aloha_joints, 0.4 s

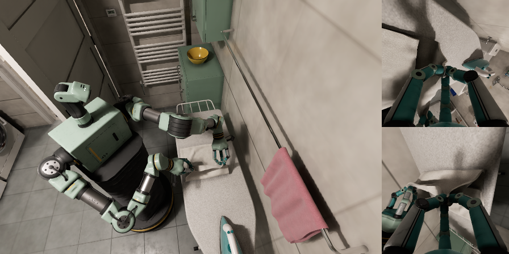R joints 62 0 -79 110 62 -97 -53, 439 202 993, 43 51 -74, -89 9 -45, 5, tips 0 -4 147, 8 10 145, -13 5 145. L joints 108 -4 130 99 79 89 -118, 564 338 1000, 46 -38 -80, 89 18 42, 5, tips 0 7 147, 10 -5 146, -11 -6 144. Torso joints 440. Camera 746 -144 2005, -38 47 -80, 81 58 -4
[1.891, -0.078, 2.261, 1.733, 1.383, 1.560, -2.066, 0.03, 0.000, 0.007, 0.147, 0.010, -0.005, 0.146, -0.011, -0.006, 0.144, 1.074, 0.002, -1.384, 1.912, 1.084, -1.697, -0.928, 0.04, 0.000, -0.004, 0.147, 0.008, 0.010, 0.145, -0.013, 0.005, 0.145, 0.440]

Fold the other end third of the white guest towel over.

[1.869, 0.025, 2.281, 1.795, 1.402, 1.706, -2.292, 0.18, 0.000, -0.019, 0.128, -0.023, 0.013, 0.119, 0.015, 0.009, 0.123, 1.050, -0.018, -1.513, 1.957, 0.827, -1.629, -1.107, 0.17, 0.000, 0.022, 0.128, -0.020, -0.012, 0.121, 0.014, -0.008, 0.124, 0.437]
